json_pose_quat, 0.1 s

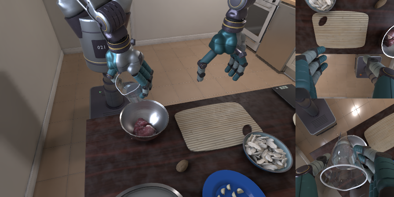R 706 123 1053, -12 17 -98, 49 86 9, 102, tips 0 -68 232, 37 46 234, 0 62 234, -37 53 234. L 722 552 1065, 0 0 -100, 0 -100 0, 144, tips 0 88 232, 37 -86 234, 0 -85 235, -37 -85 235. Camera 1345 48 1597, -70 16 -70, 23 97 0
{"right": {"position": [0.706, 0.123, 1.053], "rotation": [0.082, -0.251, -0.962, -0.067], "gripper": 0.102, "thumb": [0.000, -0.068, 0.232], "index": [0.037, 0.046, 0.234], "middle": [0.000, 0.062, 0.234], "ring": [-0.037, 0.053, 0.234]}, "left": {"position": [0.722, 0.552, 1.065], "rotation": [0.001, -1.000, 0.000, -0.001], "gripper": 0.144, "thumb": [0.000, 0.088, 0.232], "index": [0.037, -0.086, 0.234], "middle": [0.000, -0.085, 0.235], "ring": [-0.037, -0.085, 0.235]}}

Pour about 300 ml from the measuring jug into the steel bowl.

{"right": {"position": [0.694, 0.175, 1.044], "rotation": [0.126, -0.310, -0.938, -0.087], "gripper": 0.087, "thumb": [0.000, -0.046, 0.229], "index": [0.037, 0.036, 0.232], "middle": [0.000, 0.051, 0.233], "ring": [-0.037, 0.039, 0.232]}, "left": {"rotation": [0.001, -1.000, 0.001, 0.000], "gripper": 0.146, "index": [0.037, -0.085, 0.235], "ring": [-0.037, -0.086, 0.235]}}
